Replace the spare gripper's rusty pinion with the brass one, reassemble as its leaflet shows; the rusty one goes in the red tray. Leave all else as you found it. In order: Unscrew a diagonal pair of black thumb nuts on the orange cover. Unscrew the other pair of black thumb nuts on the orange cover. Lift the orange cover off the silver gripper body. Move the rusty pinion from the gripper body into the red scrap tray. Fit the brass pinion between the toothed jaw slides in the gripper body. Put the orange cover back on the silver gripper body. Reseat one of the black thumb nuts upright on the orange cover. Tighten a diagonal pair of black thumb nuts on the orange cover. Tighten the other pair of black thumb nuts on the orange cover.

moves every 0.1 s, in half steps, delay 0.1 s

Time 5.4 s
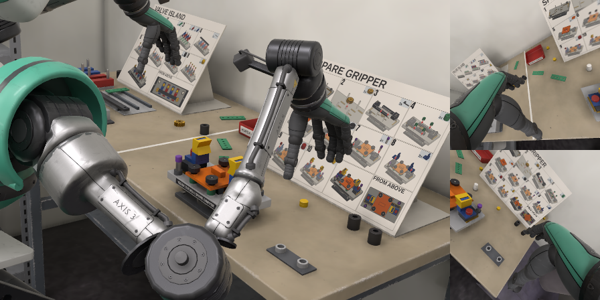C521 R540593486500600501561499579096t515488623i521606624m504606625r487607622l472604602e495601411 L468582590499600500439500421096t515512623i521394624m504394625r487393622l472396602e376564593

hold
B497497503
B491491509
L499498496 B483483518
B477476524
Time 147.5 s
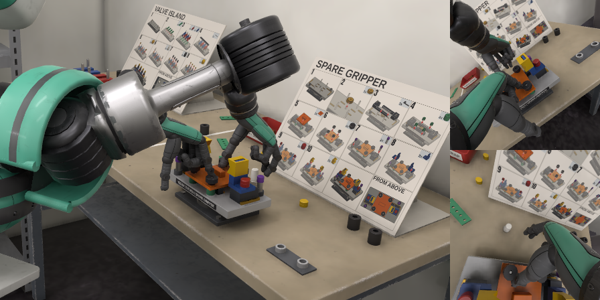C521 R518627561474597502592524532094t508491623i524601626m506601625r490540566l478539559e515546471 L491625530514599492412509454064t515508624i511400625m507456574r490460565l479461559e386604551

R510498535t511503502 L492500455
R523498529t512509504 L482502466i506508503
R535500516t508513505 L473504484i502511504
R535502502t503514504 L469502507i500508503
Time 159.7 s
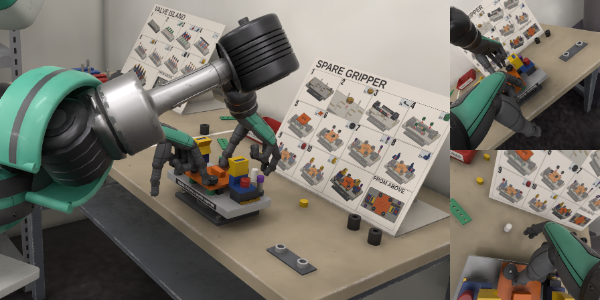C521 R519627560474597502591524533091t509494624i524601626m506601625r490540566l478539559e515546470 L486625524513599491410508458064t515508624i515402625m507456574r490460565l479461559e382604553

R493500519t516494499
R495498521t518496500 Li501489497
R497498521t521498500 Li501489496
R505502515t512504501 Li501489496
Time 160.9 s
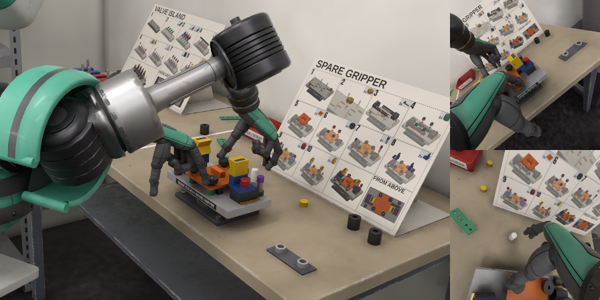C521 R521626567474597503592524532096t519487623i524601626m506601625r490540566l478539559e513547475 L486625524513599490409508459065t515508624i516400625m507456574r490460565l479461559e382604553

R519504495t491511502
R517504491t490509501
R516504487t488510502
R518502487t486512502
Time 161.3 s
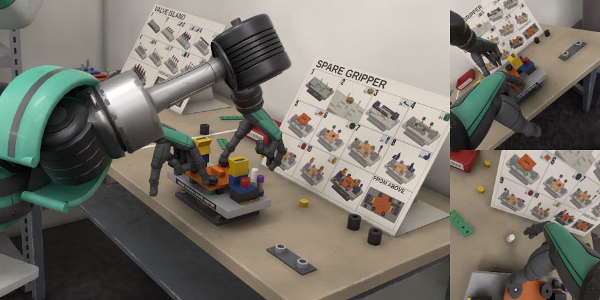C521 R522626566474597503592524531096t522488623i524601626m506601625r490540566l478539559e513547475 L486625524513599490409508459065t515508624i516399625m507456574r490460565l479461559e382604553

R518502485t484513502 Li498488495
R517502483t481514502 Li498489496
R515502479t479515502 Li497490496
R504500499500500500500t477516501 L504500497500500500500i497491497
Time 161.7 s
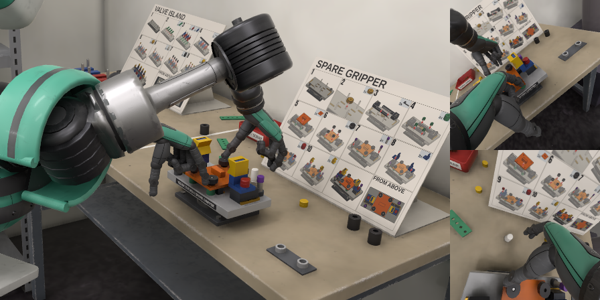C521 R523626565474597503592523530096t526490624i524601626m506601625r490540566l478539559e514547473 L485625524513599490409508459065t515507624i516399625m507456574r490460565l479461559e382604553

Rt473516501 Li497493497
Rt476515500 Li498495498
Rt478515499 Li500497499
Rt477516499 Li500498500
L504500501i500499500
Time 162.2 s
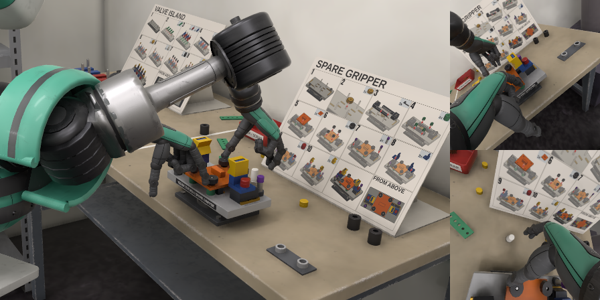C521 R522626567474597504593524529095t518491624i524601626m506601625r490540566l478539559e513547475 L486626524513599490409508459065t515507624i514399624m507456574r490460565l479461559e382604553

Rt477517499 Li500501500
R508504499 L501496494i500501500
R500502510 L500490486i500501501
R500494510 L500482488i500500501
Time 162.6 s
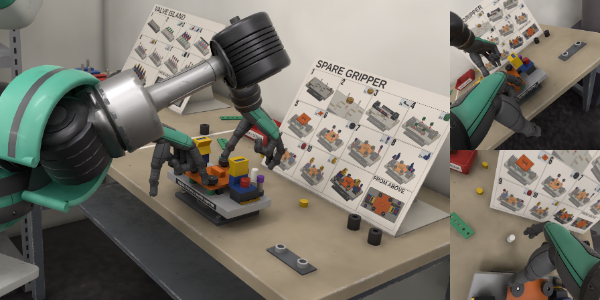C521 R521625568474596504593524528094t513492624i524601626m506601625r490540566l478539559e512547477 L485625523513599490409508459064t515507624i515400625m507456574r490460565l479461559e382604553

R506484501 L501478494
R511482492497484496500t489514500 L502482502505494503500
R510488486493472497500t493507500 L501490508509486507500i500499500
R504496487491466495500t512491501 L502498510512482510500
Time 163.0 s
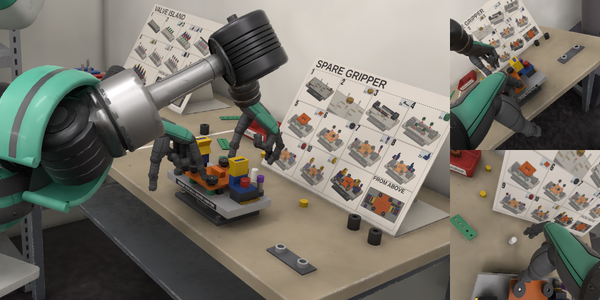C521 R522623568475597500591523534079t497507624i524601626m506601625r490540566l478539559e512546476 L486621523512599493410508456064t515507624i515401626m507456574r490460565l479461559e385601552

R500498490491464493500t516487501 L500498512512482510500
R498498490491464493500t514488500 L500500514512482510500e524468498
R498500488491466493500 L500502512513482508500e523454502
R498506486491466493500 L502506512513480508500e523452502
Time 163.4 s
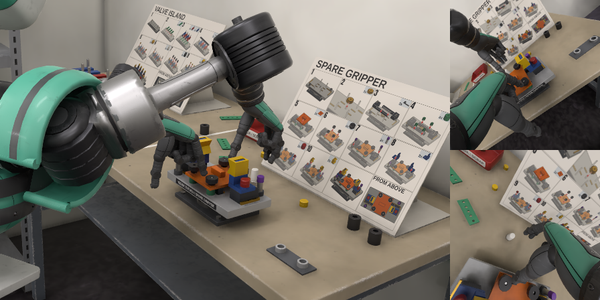C521 R522623565481598488580522555092t513494625i524601626m506601625r490540566l478539559e513546474 L485621526505600502417506445064t515507624i515400625m507456574r490460565l479461559e390595552

R498512486491466493500 L502510512512480508500e524454498
R496516487491466495500 L502516514512482510500e523456494
R496518487491468495500 L502516514512482510500e525458490
R496514490495478495500 L502512510509488507500e517474491
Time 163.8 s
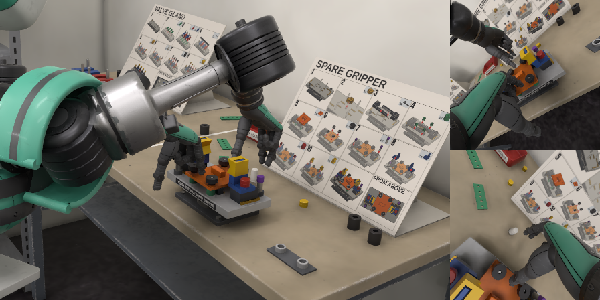C521 R522626562490597478565523572093t515493625i524601626m506601625r490540566l478539559e514548472 L485624529498599512425506434065t515507624i515399625m507456574r490460565l479461559e395585551

Le508490497
hold
hold
hold
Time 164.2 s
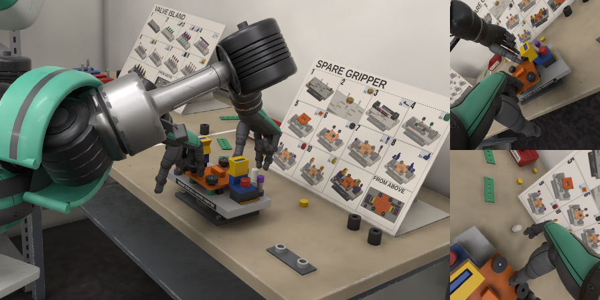C521 R522627561494597476561523576093t515493625i524601626m506601625r490540566l478539559e515548472 L486625530495599515427507432065t515507624i515399625m507456574r490460565l479461559e396584551

R500498498
R506498499498500500500 L494500501500498500500
R518496501498498502500 L480500503502494498500
R528496499498496502500 L471498509504492497500
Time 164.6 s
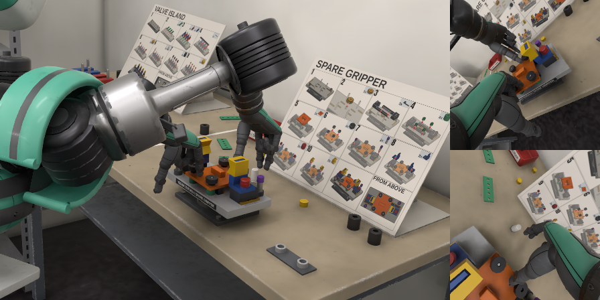C521 R523627561493597475560524576093t515493625i524601626m506601625r490540566l478539559e515548472 L484625531496599515428507430065t515507624i515399625m507456574r490460565l479461559e395584551

R529496491498498500500 L472498517502494498500
R527498479 L478500524i500499500
R521500470t491500500 L487500533
R512504462t486497499 L498500535i499495498
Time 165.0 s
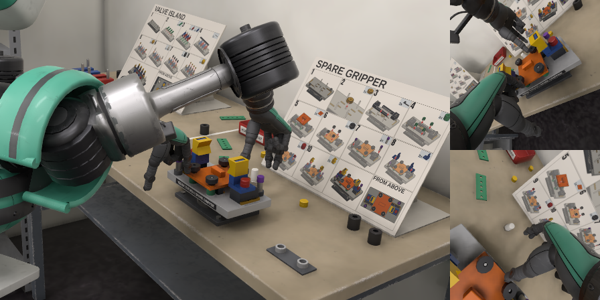C521 R528625559493597475560524576086t525499626i524601626m506601625r490540566l478539559e516549469 L479625535497599516430509429062t515507624i516405627m507456574r490460565l479461559e390585554

R495506458t484492497 L511500533i498492497
R478504467t488485496 L522498523i499489497
R469500485t496485496 L527496504i500488497
R470498505t501490497 L529496489i502486496
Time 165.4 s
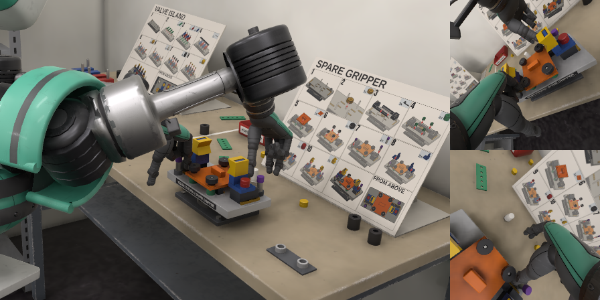C521 R525626553493596474560525576095t507491623i524601626m506601625r490540566l478539559e518548464 L481625540496599516431509428064t515508624i511402625m507456574r490460565l479461559e390585554

R475500520t503495499 L528498473i505490497
R484502527t506502501 L520500464i506496499e524492484
R497500531t507506503 L507502458i506501501
R509498531t506509503 L494502463i504504502
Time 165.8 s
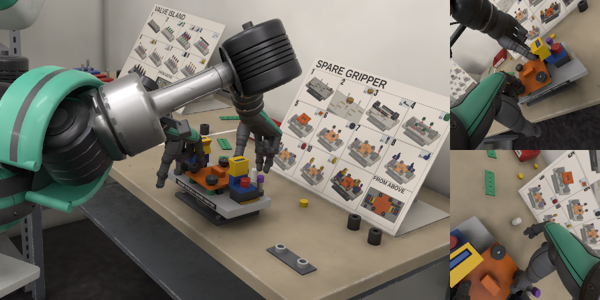C521 R522626558493596474560525576096t513484621i524601626m506601625r490540566l478539559e515547470 L486625535496599516431509428068t515507624i516392623m507456574r490460565l479461559e395584551

R520498523t504511504 L481502473i502505501
R528500512t501512503 L476500492i499502500
R532502495t499508502 L477500510i498501500
R529502479t496508502 L481498519
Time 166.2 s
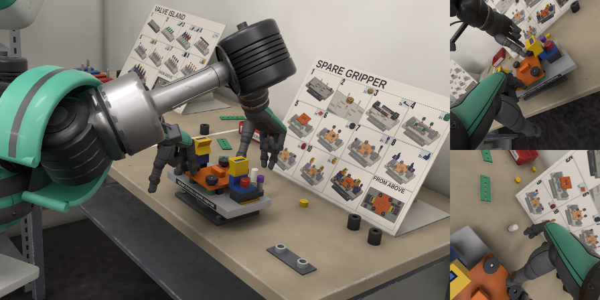C521 R526626561493596474560525576091t521495625i524601626m506601625r490540566l478539559e515548472 L481625532497599516430509429063t515507624i517403626m507456574r490460565l479461559e393585553

R521500468t494503500 L486498529i498496499
R506500463t493499499 L495498531i498494498
R488500465t494494498 L506500534i498491497
R476500476t496489498 L517500530i498487496
